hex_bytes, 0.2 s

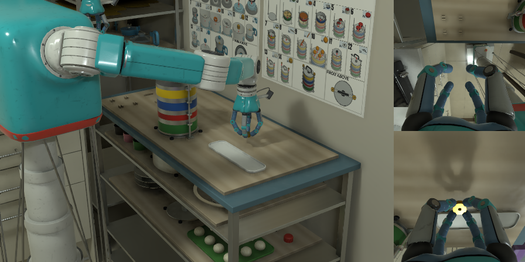R 142 689 1604, 1 100 -1, -25 0 -97, 21, tips 0 -17 123, 18 0 123, 0 17 123, -17 0 122. L -368 450 1935, 0 100 0, 97 0 -23, 38, tips 0 26 123, 26 0 123, 0 -26 123, -25 0 123. Base. Camera 750, -1 39 92, 100 2 0

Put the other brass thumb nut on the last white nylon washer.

76F7C46FF801800672F36800800800800800800800800800800800800800800800800800800B2C800800800800800800800800800800800800800800800
